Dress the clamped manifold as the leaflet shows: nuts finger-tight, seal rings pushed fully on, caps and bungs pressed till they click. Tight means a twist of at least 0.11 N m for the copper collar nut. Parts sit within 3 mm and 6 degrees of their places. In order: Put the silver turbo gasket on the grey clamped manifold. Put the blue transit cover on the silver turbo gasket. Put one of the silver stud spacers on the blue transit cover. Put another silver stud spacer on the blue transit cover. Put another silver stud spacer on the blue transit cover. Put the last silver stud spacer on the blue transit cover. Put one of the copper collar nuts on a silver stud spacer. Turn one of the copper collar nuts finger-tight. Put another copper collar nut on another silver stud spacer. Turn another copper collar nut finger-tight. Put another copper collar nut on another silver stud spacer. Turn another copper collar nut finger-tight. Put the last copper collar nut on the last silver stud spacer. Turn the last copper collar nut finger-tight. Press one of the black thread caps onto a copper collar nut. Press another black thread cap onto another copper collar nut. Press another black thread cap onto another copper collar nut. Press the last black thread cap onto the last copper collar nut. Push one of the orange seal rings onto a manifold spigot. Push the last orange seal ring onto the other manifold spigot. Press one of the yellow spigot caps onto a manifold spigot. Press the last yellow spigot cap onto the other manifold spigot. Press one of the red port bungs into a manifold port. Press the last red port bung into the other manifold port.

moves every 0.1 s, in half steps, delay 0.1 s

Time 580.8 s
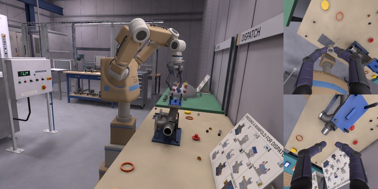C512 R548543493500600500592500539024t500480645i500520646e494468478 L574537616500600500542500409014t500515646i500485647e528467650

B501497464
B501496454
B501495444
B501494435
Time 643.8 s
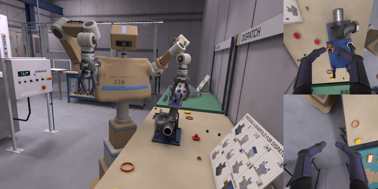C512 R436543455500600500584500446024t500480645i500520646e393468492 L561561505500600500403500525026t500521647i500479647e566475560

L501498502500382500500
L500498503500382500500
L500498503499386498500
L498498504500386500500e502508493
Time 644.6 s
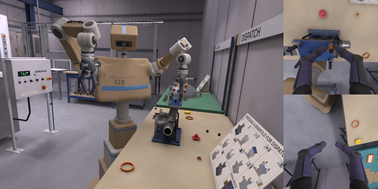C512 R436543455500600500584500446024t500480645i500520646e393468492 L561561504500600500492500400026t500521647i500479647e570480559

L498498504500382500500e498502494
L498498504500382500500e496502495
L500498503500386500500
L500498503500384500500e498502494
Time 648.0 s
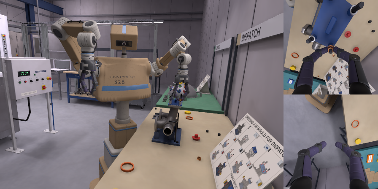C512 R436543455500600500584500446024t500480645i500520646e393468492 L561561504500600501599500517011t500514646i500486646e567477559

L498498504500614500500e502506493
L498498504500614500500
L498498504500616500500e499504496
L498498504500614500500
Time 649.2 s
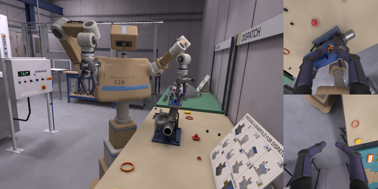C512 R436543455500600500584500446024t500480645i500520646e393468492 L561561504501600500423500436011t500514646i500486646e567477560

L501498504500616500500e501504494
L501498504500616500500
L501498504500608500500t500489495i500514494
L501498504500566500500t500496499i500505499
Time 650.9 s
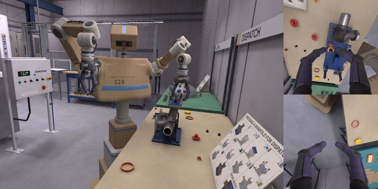C512 R436543455500600500584500446024t500480645i500520646e393468492 L561561504500600500400500491025t500521646i500480647e568478560

L498498504500384500500e502510493
L500498503500384500500
L498496504500384500500e495500494
L499498506500382500500e493498495
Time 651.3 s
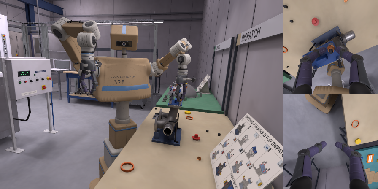C512 R436543455500600500584500446024t500480645i500520646e393468492 L561561504500600500443500418025t500521646i500480647e570481559

L498498504500382500500e495500494
L500498503500386500500e495502494
L500498503500384500500
L500498503500384500500e495502494
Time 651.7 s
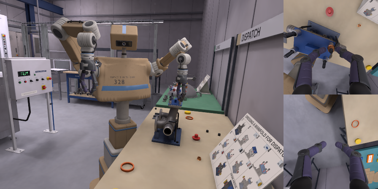C512 R436543455500600500584500446024t500480645i500520646e393468492 L561561505500600500527500404025t500521646i500480647e570480559

L500498503500386500500
L500498503500384500500e495500494
L500498503500382500500e495498497
L500498503500382500500
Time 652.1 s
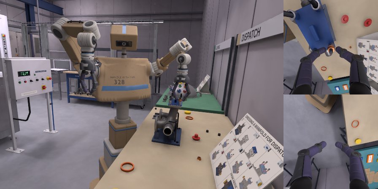C512 R436543455500600500584500446024t500480645i500520646e393468492 L561561504500600500591500458025t500521646i500480647e570480558

L500498503500384500500e498502494
L501498504500382500500
L500496503500384500500e497502497
L500498503500386500500e496500498
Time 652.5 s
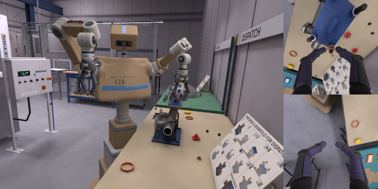C512 R436543455500600500584500446024t500480645i500520646e393468492 L561561504500600500590500543025t500521646i500480647e570481558

L500498503500386500500e497502497
L500498503500386500500e499502498
L500498503498392501500t500494500i500505500e500502497
L501498504500430500500
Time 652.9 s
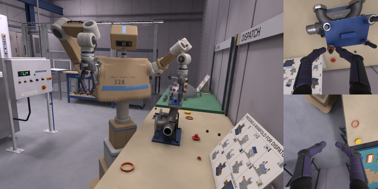C512 R436543455500600500584500446024t500480645i500520646e393468492 L561561504500600500526500597025t500521646i500480647e570481558

L501498504500474500500t500494500i500505500
Lt500494500i500505500
Lt500499499i500505500
Lt500497499i500503499
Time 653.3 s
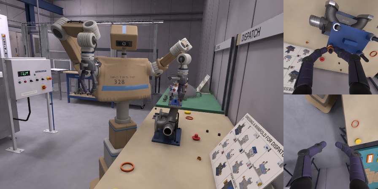C512 R436543455500600500584500446024t500480645i500520646e393468492 L561561504500600500495500600014t500515647i500485647e570481558

Lt500492496i500510495
Lt500486494i500517492
L498498504t500485494i500519492
Li500518492
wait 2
L498498501500548500500
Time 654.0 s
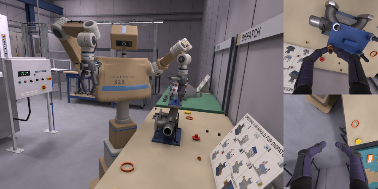C512 R436543455500600500584500446024t500480645i500520646e393468492 L561561504500600500495500600012t500514646i500486646e570481558

L497498503500596500500
L498498504500614500500e483484501
L498498504500616500500
L497496503500618500500e490494498
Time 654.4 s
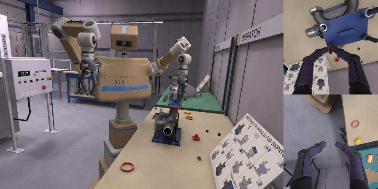C512 R436543455500600500584500446024t500480645i500520646e393468492 L561561504500600501559500581012t500514646i500486646e569479559

L497496503500614500500e498504494
L498498504500616500500
L498498504500618500500e496502495
L498498504500618500500e501506494
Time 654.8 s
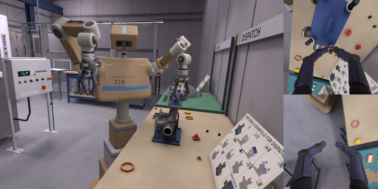C512 R437543455500600500584500446024t500480645i500520646e393468492 L561561504500600501600500507012t500514646i500486646e567477559

L498498504500618500500
L498498504500616500500e496502495
L498498504500616500500e501506494
L499498506500618500500
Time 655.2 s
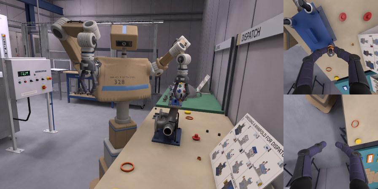C512 R436543455500600500584500446024t500480645i500520646e393468492 L561561504500600500570500428012t500514646i500486646e567477559

L499498506500616500500e499502496
L499498506500614500500e502508493
L499498506500616500500
L499498506500618500500e499504496
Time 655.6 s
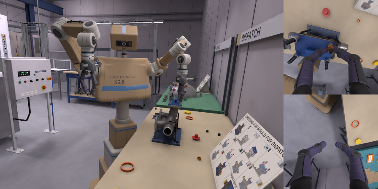C512 R436543455500600500584500446024t500480645i500520646e393468492 L561561504500600500490500400012t500514646i500486646e568477560

L499498506500618500500e502506493
L501498504500614500500e501506494
L501498504500614500500e499504496
L501498504500616500500
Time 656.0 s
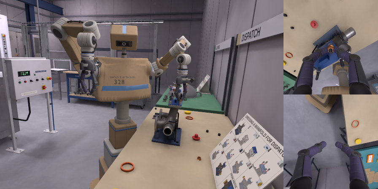C512 R436543455500600500584500446024t500480645i500520646e393468492 L561561504500600500417500444012t500514646i500486646e568477560

L500498503500618500500e499504496
L500498503500618500500
L501498504500608500500t500490496i500514495
L501498504500568500500t500497499i500505499
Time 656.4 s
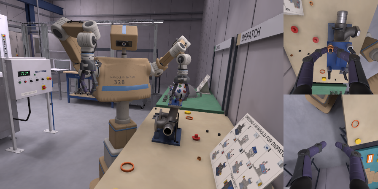C512 R436543455500600500584500446024t500480645i500520646e393468492 L561561504500600500404500527012t500514646i500486646e568477560

Lt500501500i500499500
Lt500504500i500497500
L500498503t500505500i500495500
Lt500506500i500495500
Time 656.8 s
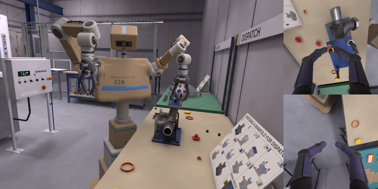C512 R436543455500600500584500446024t500480645i500520646e393468492 L561561505500600500411500546017t500517646i500483647e566476560

Li500497500
Lt500502500
hold
hold
L500498503500452500500
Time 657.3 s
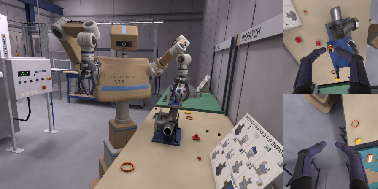C512 R436543455500600500584500446024t500480645i500520646e393468492 L561561504500600500411500545025t500521646i500480647e566476560

L500498503500404500500
L501498504500388500500
L501498504500384500500
L501498504499384498500
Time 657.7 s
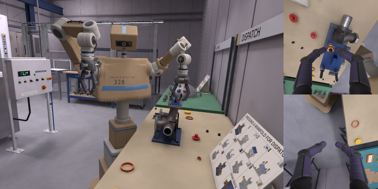C512 R436543455500600500584500446024t500480645i500520646e393468492 L561561504500600500402500480025t500521646i500480647e569478559

L498498504500382500500e502508493
L498498504500384500500e495500494
L498498504500386500500e494502492
L498498504500386500500e495502494
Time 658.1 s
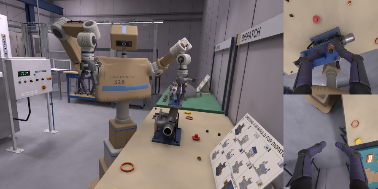C512 R436543455500600500584500446024t500480645i500520646e393468492 L561561505500600500452500412025t500521646i500480647e570480559

L500498503500382500500
L500496503500382500500e494500492
L500498503500386500500
L498498504500386500500e495500494
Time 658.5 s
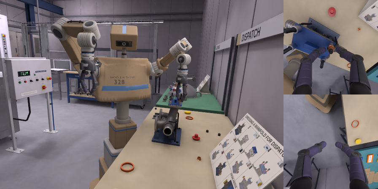C512 R436543455500600500584500446024t500480645i500520646e393468492 L561561505500600500537500407025t500521646i500480647e570480558

L500498503500384500500e493498495
L500498503500382500500e495502494
L500498503500382500500e496502495
L500498503500384500500
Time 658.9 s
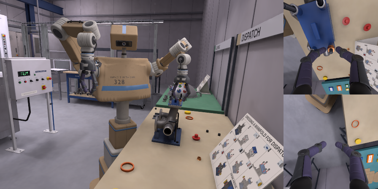C512 R436543455500600500584500446024t500480645i500520646e393468492 L561561504500600500595500469025t500521646i500480647e570480558

L500498503500386500500e499502496
L501498504500382500500e497500497
L500498503500382500500e497502497
L500498503500384500500e499502498
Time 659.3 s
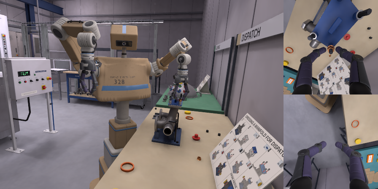C512 R436543455500600500584500446024t500480645i500520646e393468492 L561561504500600501585500553025t500521646i500480647e570480558

L501498504500386500500e500504497
L500498503500384500500e499502498
L500498503498392501500t500494500i500505500
L500498503500432500500
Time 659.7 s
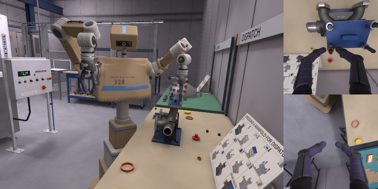C512 R436543455500600500584500446024t500480645i500520646e393468492 L561561504500600500515500599025t500521646i500480647e570481558

L501498504500476500500t500494500i500505500
Lt500494500i500505500
Lt500499500i500505500
Lt500496498i500505498
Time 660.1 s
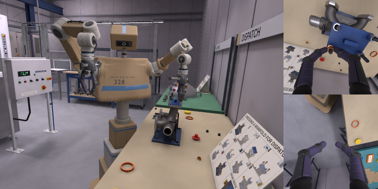C512 R436543455500600500584500446024t500480645i500520646e393468492 L561561504499600500495500600014t500515647i500484647e571482558

Lt500491496i500512495
Lt500486494i500518492
Lt500486494i500519491
Lt500485494i500519491
Lt500486494
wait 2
L498498504500548500500e489490499
L498498504500596500500
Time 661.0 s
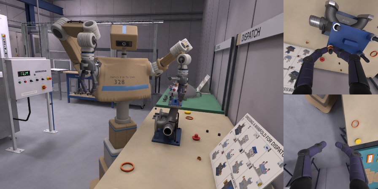C512 R436543455500600500584500446024t500480645i500520646e393468492 L561561504499600500495500600012t500514646i500486646e571482558

L498496504500614500500
L498496504500616500500
L498498504500618500500
L498496504500616500500e493498495
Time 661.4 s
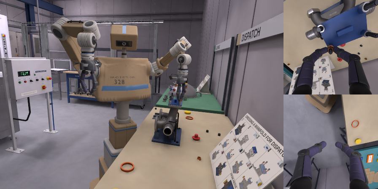C512 R436543455500600500584500446024t500480645i500520646e393468492 L561561504500600501567500574012t500514646i500486646e568478559

L498496504500614500500
L498498504500614500500e498504494
L498498504500618500500
L498498504500618500500e498504494
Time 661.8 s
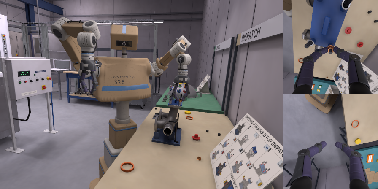C512 R436543455500600500584500446024t500480645i500520646e393468492 L561561504500600501600500497012t500514646i500486646e568477559

L498496504500614500500e501506494
L498498504500618500500
L498498504500618500500e497502497
L498496504500618500500e501506494
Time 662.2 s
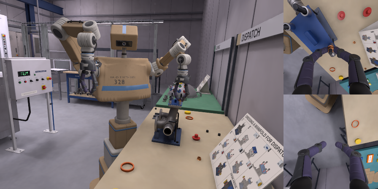C512 R436543455500600500584500446024t500480645i500520646e393468492 L561561504500600500562500421011t500514646i500486646e567477559

L499498506500616500500
L499498506500614500500e499504496
L499496506500614500500e502508493
L499498506500618500500
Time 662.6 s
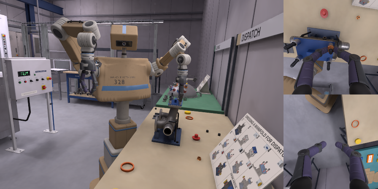C512 R436543455500600500584500446024t500480645i500520646e393468492 L561561504501600500480500402012t500514646i500486646e568477560

L499498506500616500500e501504494
L500496503500616500500
L500498503500616500500e501506494
L500498503500614500500
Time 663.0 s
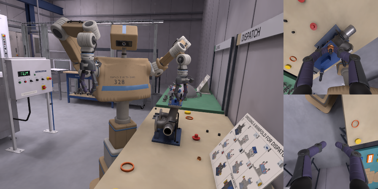C512 R436543455500600500584500446024t500480645i500520646e393468492 L561561504500600500412500453012t500514646i500486646e568477560

L500496503500616500500
L500496503500606500500t500489496i500514494
L501496504500566500500t500496499i500505499
Lt500501500i500499500
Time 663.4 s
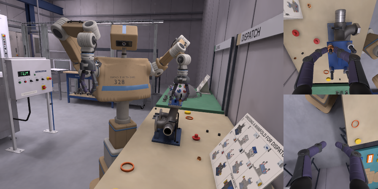C512 R436543455500600500584500446024t500480645i500520646e393468492 L561561504500600500406500535012t500514646i500486646e566476560

L500498503500504500500t500503500i500497500
Lt500505499i500495499
Lt500506499i500495499
Lt500504500i500496500
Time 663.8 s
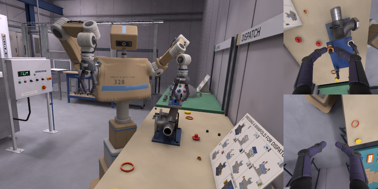C512 R436543455500600500584500446024t500480645i500520646e393468492 L561561504500600500411500545018t500517646i500483646e566475560

Li500498500
hold
hold
L501498504500452500500
L501498504500402500500
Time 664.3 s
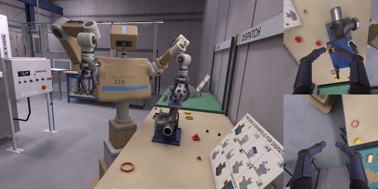C512 R436543455500600500584500446024t500480645i500520646e393468492 L561561504500600500411500545026t500521646i500479646e566475560

L500498503500382500500
L500498503500386500500
L498498504499386498500
L498498504499386498500
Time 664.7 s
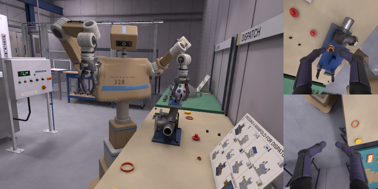C512 R436543455500600500584500446024t500480645i500520646e393468492 L561561504500600500405500468026t500521646i500479646e569479559

L498498504500382500500e499506493
L500498503500382500500
L500498503500386500500e495502494
L501498504500384500500e492498496
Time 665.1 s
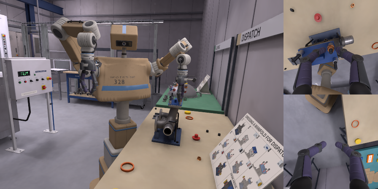C512 R436543455500600500584500446024t500480645i500520646e393468492 L561561504501600500464500407026t500521646i500479646e570481558

L498496504500386500500e495500497
L498498504500382500500e496500495
L500498503500382500500
L500498503500384500500e498504494
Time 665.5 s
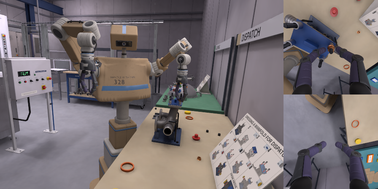C512 R436543455500600500584500446024t500480645i500520646e393468492 L561561505500600500547500412026t500521646i500479646e570480558

L500498503500384500500e495500497
L500498503500382500500e496500495
L500498503500382500500e496502495
L500498503500384500500e499504496
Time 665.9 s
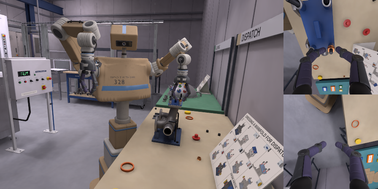C512 R436543455500600500584500446024t500480645i500520646e393468492 L561561504500600501598500480026t500521646i500479646e570480558

L500498503500384500500e497502497
L500498503500382500500e500504497
L500498503500382500500e500504497
L500498503500386500500e499502498
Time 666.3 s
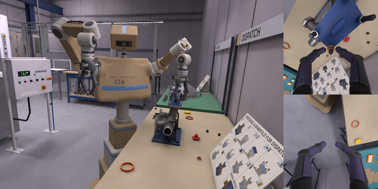C512 R436543455500600500584500446024t500480645i500520646e393468492 L561561504500600501578500563026t500521646i500479646e570481558

L501498504500384500500e500504497
L501498504500392500500t500495500i500504501e499500498
L500498503500432500500
L498498504500476500500t500494500
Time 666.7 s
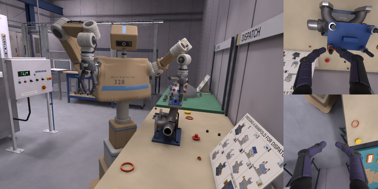C512 R436543455500600500584500446024t500480645i500520646e393468492 L561561504499600500505500600024t500520646i500480646e570481558

Lt500495500i500506500
L500498503t500495500i500506500
Lt500499500i500503500
Lt500494498i500508497
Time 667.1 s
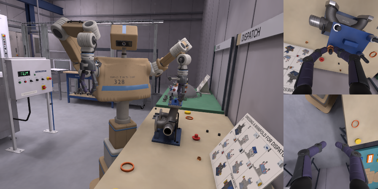C512 R436543455500600500584500446024t500480645i500520646e393468492 L561561504499600500494499600014t500515647i500484648e570481558

L500498503t500489495i500515493
Lt500485493i500520490
Li500519491
Lt500485493i500520491
Lt500486494
hold
L500496503498508501500t500483493i500523490
L500498503498544501500t500481491i500526487
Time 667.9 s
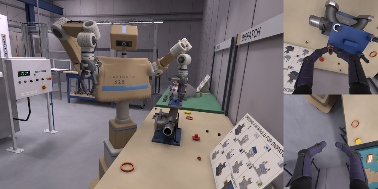C512 R436543455500600500584500446024t500480645i500520646e393468492 L561561504499600500495500600012t500514646i500486647e570481558

L500498503499584498500t500480491e483484501
L500496503499602498500
L500496503500604500500e491496495
L498498501500606500500
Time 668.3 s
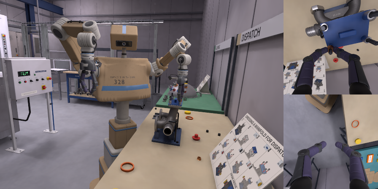C512 R436543455500600500584500446024t500480645i500520646e393468492 L561561505500600500554500584011t500513646i500486647e568478559

L498498501500604500500e495502494
L497498503500606500500
L497498503500608500500e496502495
L497498503500608500500e501506494
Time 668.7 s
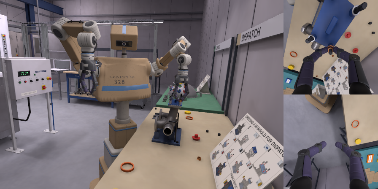C512 R436543455500600500584500446024t500480645i500520646e393468492 L561562505500600501598500521011t500513646i500486647e568478559

L497498503500606500500
L497498503500608500500e498504494
L497498505500604500500e501508494
L497498505500604500500
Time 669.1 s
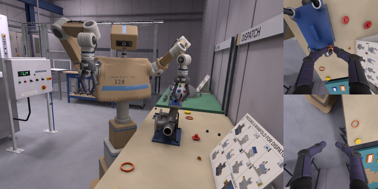C512 R436543455500600500584500446024t500480645i500520646e393468492 L561562504500600501583500445011t500513646i500486646e568478559

L497498505500608500500e497500497
L497498505500608500500
L498498504500606500500e502506496
L497498505500606500500
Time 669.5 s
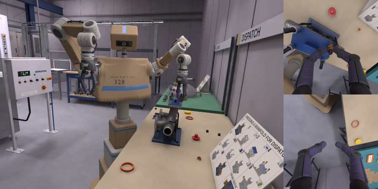C512 R436543455500600500584500446024t500480645i500520646e393468492 L561562504501600500519500402011t500514646i500486646e567477559

L499498506500608500500e502506496
L499498506500604500500
L499498506500600500500e502504496
L499498506500578500500
